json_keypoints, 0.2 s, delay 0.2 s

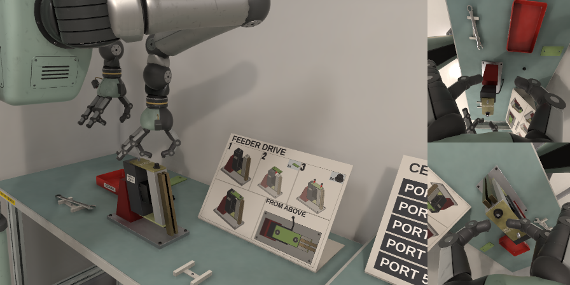R 349 -93 236, 0 -1 -100, -86 52 0, 24, tips 0 -22 129, 23 103 129, 0 20 131, -23 103 129. L 361 154 287, 0 -1 -100, 100 7 0, 53, tips 0 36 133, 23 -103 129, 0 -35 135, -23 -103 129. Base. Camera -307 -938 598, 70 66 -28, 70 -71 6
{"right": {"points": [348.6, -91.9, 356.4, 367.4, -103.9, 236.5, 329.9, -81.3, 236.3], "thumb": [0.0, -22.0, 129.1], "index": [23.0, 102.8, 128.8], "middle": [0.0, 19.5, 130.7], "ring": [-23.0, 102.8, 128.8]}, "left": {"points": [360.1, 155.1, 407.0, 397.2, 157.0, 287.1, 324.1, 151.8, 286.8], "thumb": [0.0, 36.3, 132.7], "index": [23.0, -102.7, 129.1], "middle": [0.0, -34.7, 134.6], "ring": [-23.0, -102.6, 129.2]}, "base": [0.0, 0.0, 0.000]}

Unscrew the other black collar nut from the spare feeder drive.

{"right": {"points": [348.5, -92.7, 352.8, 367.5, -104.9, 232.9, 329.7, -82.1, 232.7], "thumb": [0.0, -21.6, 129.3], "index": [23.0, 103.2, 129.3], "middle": [0.0, 19.8, 130.9], "ring": [-23.0, 103.2, 129.3]}, "left": {"points": [360.1, 154.5, 406.3, 397.5, 156.5, 286.4, 323.7, 151.2, 286.2], "thumb": [0.0, 36.3, 132.1], "index": [23.0, -102.9, 128.7], "middle": [0.0, -35.3, 134.9], "ring": [-23.0, -102.0, 129.6]}, "base": [-0.1, 0.0, 0.000]}
